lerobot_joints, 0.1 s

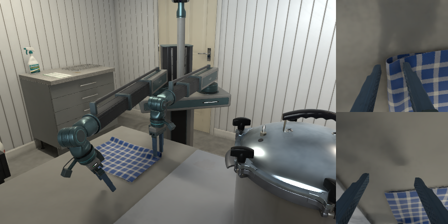R joints 27 233 234 13 -110 -146, 773 -487 48, -21 34 -92, -86 -51 1, 80. L joints -40 132 133 0 -90 -95, 562 -259 29, 0 0 -100, 71 -70 0, 38. Torso joints 539. Camera 1536 -403 597, -92 18 -35, 20 98 -1
{"right_j1.pos": 27.2, "right_j2.pos": 232.6, "right_j3.pos": 233.7, "right_j4.pos": 12.5, "right_j5.pos": -109.7, "right_j6.pos": -146.0, "right_grip.pos": 100, "left_j1.pos": -39.9, "left_j2.pos": 131.6, "left_j3.pos": 133.5, "left_j4.pos": 0.1, "left_j5.pos": -89.7, "left_j6.pos": -94.7, "left_grip.pos": 48, "t1.pos": 539.0}

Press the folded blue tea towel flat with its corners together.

{"right_j1.pos": 27.3, "right_j2.pos": 232.8, "right_j3.pos": 233.9, "right_j4.pos": 12.5, "right_j5.pos": -109.8, "right_j6.pos": -146.0, "right_grip.pos": 100, "left_j1.pos": -39.9, "left_j2.pos": 131.6, "left_j3.pos": 133.5, "left_j4.pos": 0.1, "left_j5.pos": -89.7, "left_j6.pos": -94.7, "left_grip.pos": 47, "t1.pos": 536.1}
